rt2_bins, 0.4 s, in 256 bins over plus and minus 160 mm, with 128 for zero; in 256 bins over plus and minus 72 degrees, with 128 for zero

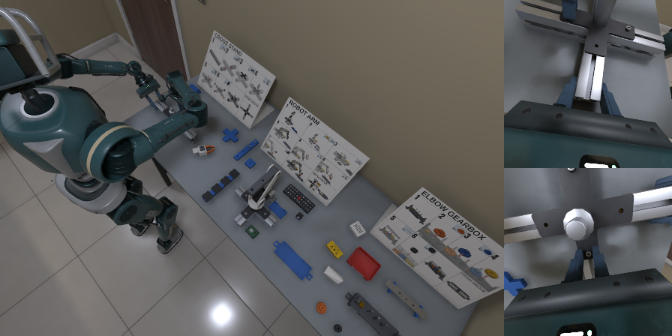R 497 -27 58, -1 0 -100, 16 99 0, 18. L 470 113 24, -16 -72 -68, -97 22 0, 40. Base. Camera -97 -740 1158, 41 20 -89, 53 -85 5

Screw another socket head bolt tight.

0 128 128 128 128 127 167 255 128 128 128 128 128 128 191 128 128 128
